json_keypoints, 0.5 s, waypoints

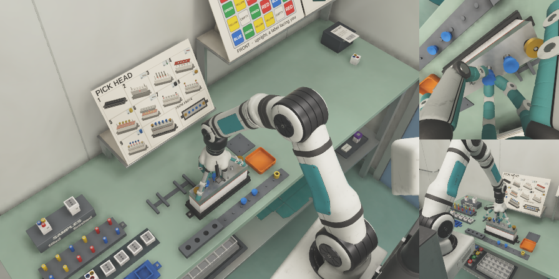R 548 -78 134, 0 0 -100, 99 -14 0, 15, tips 0 -15 146, 105 -34 136, 10 12 146, -9 12 146, -104 -34 137. Camera -5 597 1409, 41 -48 -78, -76 -65 0
{"arm": {"points": [548.2, -78.5, 254.3, 531.0, -75.7, 134.3, 565.4, -80.6, 134.3], "thumb": [0.0, -15.3, 145.7], "index": [105.1, -34.2, 136.0], "middle": [9.6, 12.0, 145.6], "ring": [-9.3, 12.3, 146.5], "little": [-104.2, -33.7, 136.6]}}

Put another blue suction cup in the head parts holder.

{"arm": {"points": [549.1, -74.6, 269.0, 539.0, -72.8, 149.0, 559.1, -75.6, 149.0], "thumb": [0.0, 11.4, 126.9], "index": [100.2, -32.6, 140.0], "middle": [-5.5, -7.6, 129.0], "ring": [6.0, -8.8, 128.7], "little": [-96.9, -31.3, 142.2]}}
